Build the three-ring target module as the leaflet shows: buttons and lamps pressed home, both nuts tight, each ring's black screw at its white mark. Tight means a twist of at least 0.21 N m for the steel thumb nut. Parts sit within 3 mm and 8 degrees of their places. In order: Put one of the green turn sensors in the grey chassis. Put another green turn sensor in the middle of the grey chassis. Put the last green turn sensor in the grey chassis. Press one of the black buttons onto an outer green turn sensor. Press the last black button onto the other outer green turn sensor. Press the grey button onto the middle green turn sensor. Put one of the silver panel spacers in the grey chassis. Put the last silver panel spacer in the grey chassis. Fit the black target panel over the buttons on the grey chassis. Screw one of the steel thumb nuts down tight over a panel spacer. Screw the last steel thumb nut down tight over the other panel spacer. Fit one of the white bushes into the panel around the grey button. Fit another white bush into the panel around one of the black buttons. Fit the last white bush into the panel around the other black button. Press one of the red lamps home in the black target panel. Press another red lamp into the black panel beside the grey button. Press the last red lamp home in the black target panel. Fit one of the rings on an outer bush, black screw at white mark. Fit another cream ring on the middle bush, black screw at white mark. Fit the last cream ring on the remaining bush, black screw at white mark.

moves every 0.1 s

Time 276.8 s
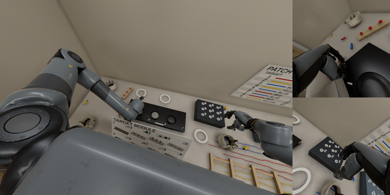C557 R620647296498600503530498595052t517512624i527581624m506581625r487540567e622539207 L461674326502600503594499466015t516476623i525435624m506455564r486457556e423564323 E517557

Lt501493499i499505499
Lt501497500i500502500
Lt500501500i500500501
Lt500501500i500499500
Lt500502500i500498500
Lt500502500i500498499
Lt500504500i500496500
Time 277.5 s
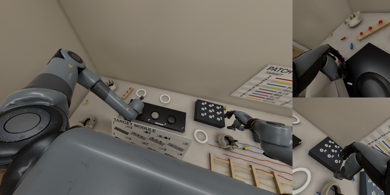C557 R620647296498600503530498595052t517512624i527581624m506581625r487540567e622539207 L460674326502600503594499466018t516479624i525433625m506455564r486457556e423564323 E517557

hold
Lt500501500i500497500m500501505r500501504
Lt501499500i500498500m500502507r500502506
Lt501499500i500498500m500502508r500502508
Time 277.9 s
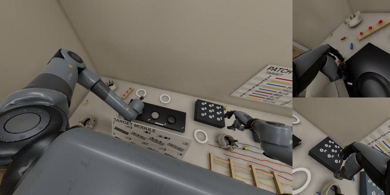C557 R620647296498600503530498595052t517512624i527581624m506581625r487540567e622539207 L460674326502600503594499466022t516481624i526429625m506456568r487459560e423564323 E517557

Lm500500506
Lm500499504r500500504
hold
hold
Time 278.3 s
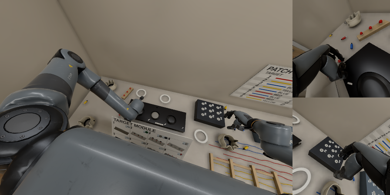C557 R620647296498600503530498595052t517512624i527581624m506581625r487540567e622539207 L460674326502600503594499466022t517480624i526428625m506456574r487459566e423564323 E517557

Lm500500501r500500501
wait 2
L500500500500495500500
L500500500500484500500
L501500501500474500500
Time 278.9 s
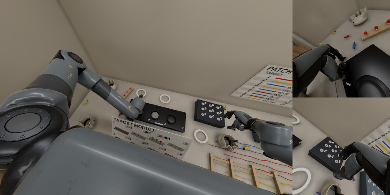C557 R620647296498600503530498595052t517512624i527581624m506581625r487540567e622539207 L461674326501600503598499482022t517480624i526428625m506456575r487459567e423565323 E517557

L501499501500470500500
L501500500500470500500
L500500500500470500500
L500500500500470500500
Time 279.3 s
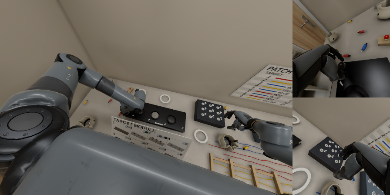C557 R620647296498600503530498595052t517512624i527581624m506581625r487540567e622539207 L461674326500600504596499528022t517480624i526428625m506456575r487459567e423567322 E517557

L500500501500470500500
L501500501500470500500
L500500500499470500500
L500499501499470500500
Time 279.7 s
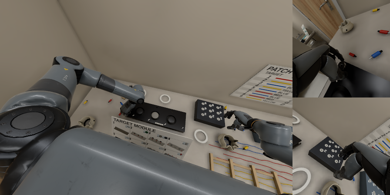C557 R620647296498600503530498595052t517512624i527581624m506581625r487540567e622539207 L461674327498600503573499568022t517480624i526428625m506456575r487459567e421569321 E517557

L500500500500470500500
L500500500500470500500
L499500500500470500500
L499500501500470499500
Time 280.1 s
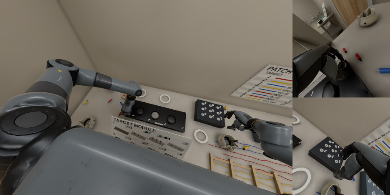C557 R620647296498600503530498595052t517512624i527581624m506581625r487540567e622539207 L461674327497600502534499594022t517480624i526428625m506456575r487459567e416570318 E517557

L500500500500470499500
L500500500500470500500
L500500499500470500500
L500500499500470499500
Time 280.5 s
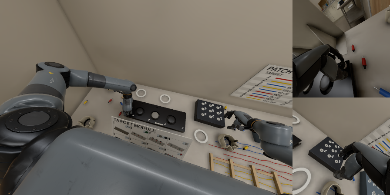C557 R620647296498600503530498595052t517512624i527581624m506581625r487540567e622539207 L461674327496600501488499599022t517480624i526428625m506456575r487459567e410570315 E517557

L500499500500471499500
L499500500500470500500
L499500500500470500500
L500500500500470499500
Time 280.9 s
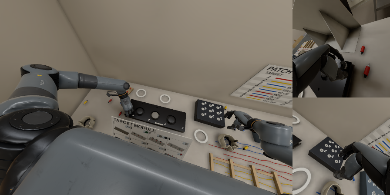C557 R620647296498600503530498595052t517512624i527581624m506581625r487540567e622539207 L460674327496600499445499584022t517480624i526428625m506456575r487459567e402569310 E517557

L500500500500470499500
L500500499500470500500
L499500499501470500500
L500500499501470499500
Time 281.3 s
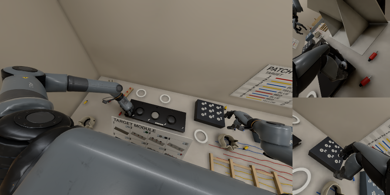C557 R620647296498600503530498595052t517512624i527581624m506581625r487540567e622539207 L460674327497600498413498550022t517480624i526428625m506456575r487459567e395566304 E517557

L500500499500475499500
L500500500500487500500
hold
hold
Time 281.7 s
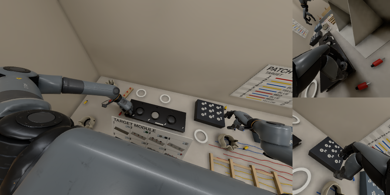C557 R620647296498600503530498595052t517512624i527581624m506581625r487540567e622539207 L460674327497600497406498534022t517480624i526428625m506456575r487459567e392564301 E517557

hold
hold
hold
hold
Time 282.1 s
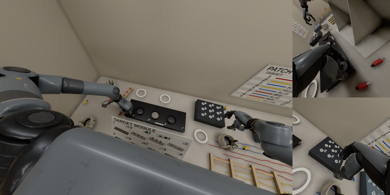C557 R620647296498600503530498595052t517512624i527581624m506581625r487540567e622539207 L460674327497600497406498534022t517480624i526428625m506456575r487459567e392564301 E517557

hold
Lt500495500i500504500
hold
Lt500495500i500504500
Lt500501500i500504500
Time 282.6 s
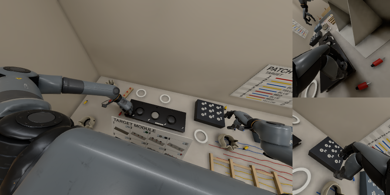C557 R620647296498600503530498595052t517512624i527581624m506581625r487540567e622539207 L460674327497600497406498534017t517477624i525431625m506456575r487459567e392564301 E517557

Lt500501500i500502500
Lt501496499i500503499m500500499
Lt501494499i500503499m500500497r500500497
Li500503499
Lm500500497r500500497
Lm500500497r500500497
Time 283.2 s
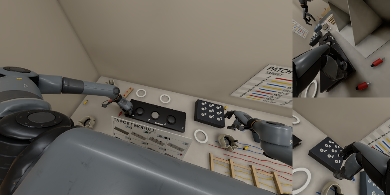C557 R620647296498600503530498595052t517512624i527581624m506581625r487540567e622539207 L460674327497600497406498534016t517476623i525432625m506456572r487459564e392564301 E517557

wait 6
Lt500495499i500504499m500500498r500499499
hold
hold
Li500505499r500500499
hold
Lt501494499m500500499
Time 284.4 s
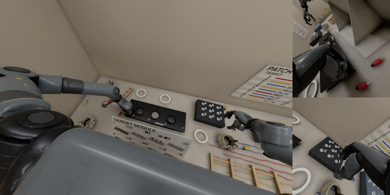C557 R620647296498600503530498595052t517512624i527581624m506581625r487540567e622539207 L460674327497600497406498534015t517476623i525432625m506456567r487459560e392564301 E517557

Lr500500499
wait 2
Lm500499499
Li500506499r500499499
hold
Lt501493499m500500499
L500499500500505500500
L500499500500518500500r500500499
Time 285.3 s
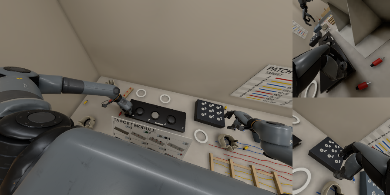C557 R620647296498600503530498595052t517512624i527581624m506581625r487540567e622539207 L460674327497600497406498535015t517476623i525432625m506455566r487458558e392564301 E517557

L501500500500529500500m500500499
L501500500500533500500t500492498i499507498
L500500500500535500500m500500499
L500500500500537500500r500499499
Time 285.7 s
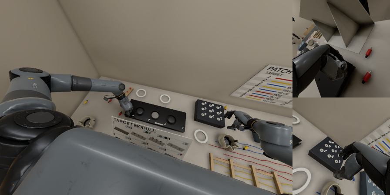C557 R620647296498600503530498595052t517512624i527581624m506581625r487540567e622539207 L460674327497600499434499575015t517475623i525432625m506455564r487458557e398569306 E517557

L500500501500539501500
L500500501500539501500
L500499501500539501500
L500500501500540501500
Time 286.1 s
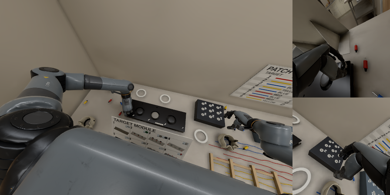C557 R620647296498600503530498595052t517512624i527581624m506581625r487540567e622539207 L461674327497600501488499599014t516474623i525432625m506455564r486457557e407573312 E517557

L499500500500540501500
L499499500500540500500t501494499m500500499
L499500500501539500500
L500500500501539501500
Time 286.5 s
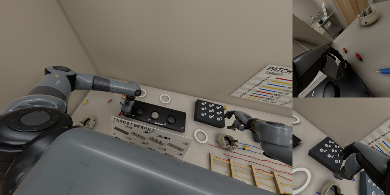C557 R620647296498600503530498595052t517512624i527581624m506581625r487540567e622539207 L461675326498600502546499589014t516474623i525432625m506455563r486457557e413575315 E517557

L500500501500539501500
L500500500500539501500
L500500500501539500500
L499500500501539500500
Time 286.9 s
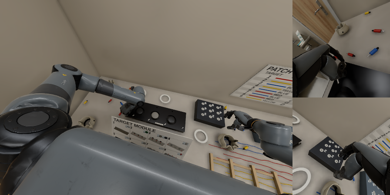C557 R620647296498600503530498595052t517512624i527581624m506581625r487540567e622539207 L461675326499600503584499554014t516474623i525432625m506455563r486457557e418575317 E517557

L499500500500538500500
L500500500500532500500
L500500500500523500500
L499500500500518500500
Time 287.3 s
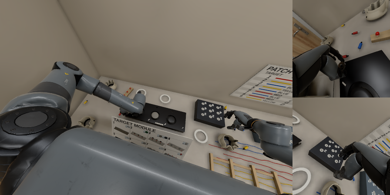C557 R620647296498600503530498595052t517512624i527581624m506581625r487540567e622539207 L461675326501600503600499500014t516474623i525433624m506455563r486457557e418573318 E517557

L500500500500516500500
L500500500501516500500
L500500500501516500500
L500500500500516500500
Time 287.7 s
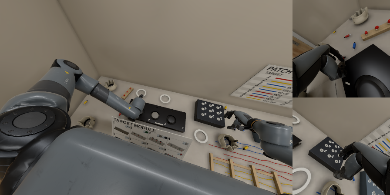C557 R620647296498600503530498595052t517512624i527581624m506581625r487540567e622539207 L461675326502600503597499475014t516475623i525433624m506455563r486457557e419570320 E517557

L499500500500511500500
L499499501500505500500
hold
Lt502493499
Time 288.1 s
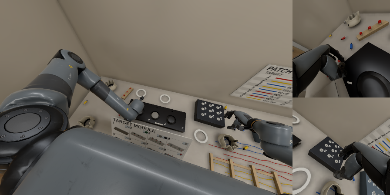C557 R620647296498600503530498595052t517512624i527581624m506581625r487540567e622539207 L461674326502600503594499465014t516475623i525433624m506455563r486457557e423564323 E517557

L499500500
Lt501497500i500503500
L500500500t499500500i500499500
Lt500501500i500498500
Lt500501500i500498500
Lt500502500i500498500
Lt500502500i500498500
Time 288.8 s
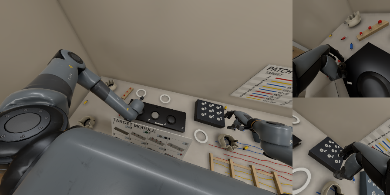C557 R620647296498600503530498595052t517512624i527581624m506581625r487540567e622539207 L461674326502600503594499465018t516478624i526431625m506455563r486457557e423564323 E517557

Li500498500
Lt500502500i500498500m500501503r500501502
Li500498500m500500506r500501505
Lt501501500m500500506r500501505
Lm500500506r500501505
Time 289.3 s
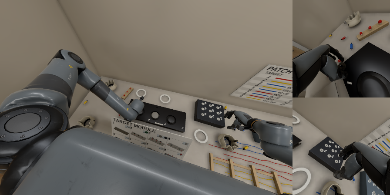C557 R620647296498600503530498595052t517512624i527581624m506581625r487540567e622539207 L461675326502600503594499465021t516480624i526428625m506456568r487458561e423565323 E517557

Li500499500m500500506r500501505
Lr500501504
Lm500500503r500501503
hold
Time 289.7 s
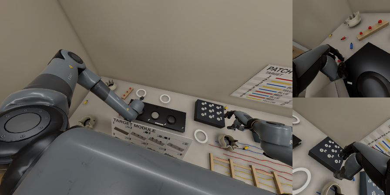C557 R620647296498600503530498595052t517512624i527581624m506581625r487540567e622539207 L461675326502600503594499465021t517480624i526427625m506456575r487460566e423565323 E517557

hold
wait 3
L500500500500496500500
L500500500500485500500
L500500500500475500500
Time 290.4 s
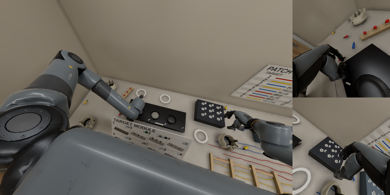C557 R620647296498600503530498595052t517512624i527581624m506581625r487540567e622539207 L461675326502600503597499475021t517480624i526427625m506456575r487460566e423565323 E517557

L500500501500470500500
L500500501500469500500
L501500501500470500500
L500500500500470500500
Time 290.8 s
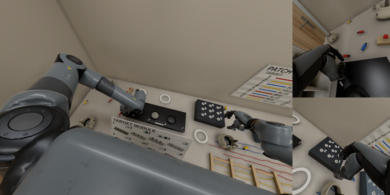C557 R620647296498600503530498595052t517512624i527581624m506581625r487540567e622539207 L461675326500600504596499526021t517480624i526427625m506456575r487460566e423568322 E517557

L500499500500470500500
L500500500500470500500
L500500500500470500500
L499500500499470500500
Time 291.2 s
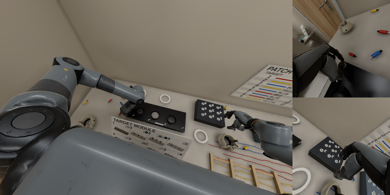C557 R620647296498600503530498595052t517512624i527581624m506581625r487540567e622539207 L461675327498600504578499563021t517480624i526427625m506456575r487460566e421570320 E517557

L499500500499470499500
L500500500500470499500
L500500500500470500500
L499500500500470500500
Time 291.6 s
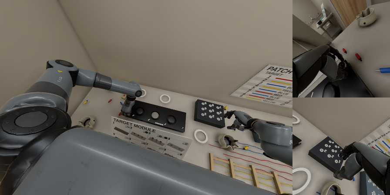C557 R620647296498600503530498595052t517512624i527581624m506581625r487540567e622539207 L461675327497600503541499591021t517480624i526427625m506456575r487460566e416570318 E517557

L499500500500470500500
L500500500500470500500
L500500500500471499500
L499500500500470499500
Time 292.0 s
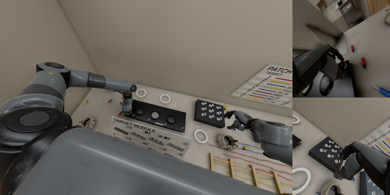C557 R620647296498600503530498595052t517512624i527581624m506581625r487540567e622539207 L460675327496600501491499600021t517480624i526427625m506456575r487460566e410570314 E517557

L500499500500470500500
L500499500500470500500
L500500500500470499500
L500500500500470499500
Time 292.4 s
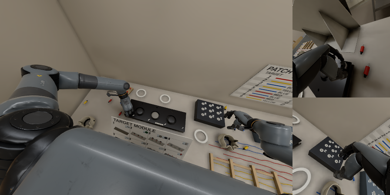C557 R620647296498600503530498595052t517512624i527581624m506581625r487540567e622539207 L460674327496600499447499585021t517480624i526427625m506456575r487460566e402569310 E517557

L500500500500470500500
L499500500500470500500
L499500499501470499500
L500500499501471499500
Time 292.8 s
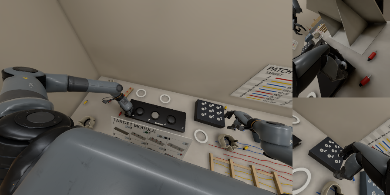C557 R620647296498600503530498595052t517512624i527581624m506581625r487540567e622539207 L460674327497600498414498552021t517480624i526427625m506456575r487460566e395566304 E517557

L500500499500474500500
L500500500500485500500
hold
hold
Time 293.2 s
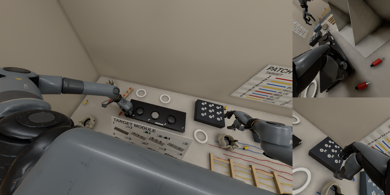C557 R620647296498600503530498595052t517512624i527581624m506581625r487540567e622539207 L460674327497600497406498535021t517480624i526427625m506456575r487460566e392564301 E517557

hold
hold
L500500499
hold
hold
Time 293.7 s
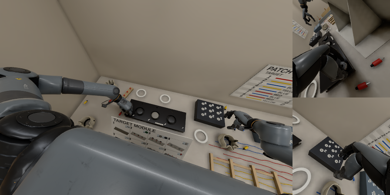C557 R620647296498600503530498595052t517512624i527581624m506581625r487540567e622539207 L460675326497600497406498535021t517480624i526427625m506456575r487460566e392564301 E517557

hold
Lt500496500i500503500
Lt500495500i500504500
Lt500495500
Lt500501500i500504500
Lt500501500i500504500
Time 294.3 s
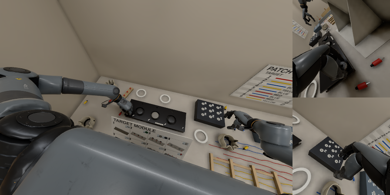C557 R620647296498600503530498595052t517512624i527581624m506581625r487540567e622539207 L460675326497600497406498535017t517477624i525432625m506456575r487460566e392564301 E517557

Li500504500
Lt500495499i500502499
Lt501493499i500503499m500500497r500500497
Lt500495499i500502499
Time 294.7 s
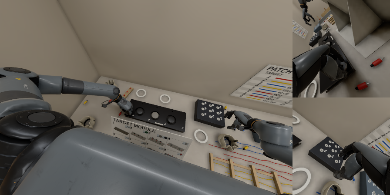C557 R620647296498600503530498595052t517512624i527581624m506581625r487540567e622539207 L460675326497600497406498535015t517476624i525433625m506456573r487460565e392564301 E517557

Lt501495499m500500497r500500497
Lt500495499m500500497r500499498
Lr500499498
Lm500500498
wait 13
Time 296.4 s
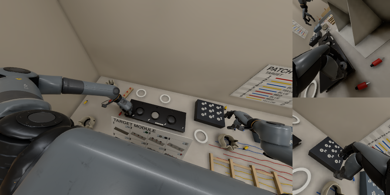C557 R620647296498600503530498595052t517512624i527581624m506581625r487540567e622539207 L460675326497600497406498535015t517476623i525432624m506456569r487459562e392564301 E517557

L500500500500502500500
L500500500500508500500
L500500500500513500500
L500499500500512500500
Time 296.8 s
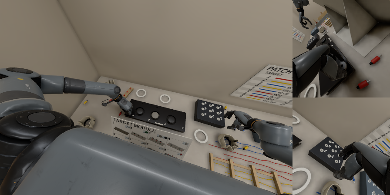C557 R620647296498600503530498595052t517512624i527581624m506581625r487540567e622539207 L460675327497600497409498542015t517476623i525432624m506456569r487459562e393565302 E517557

L501499500500507500500
L501500500
hold
hold
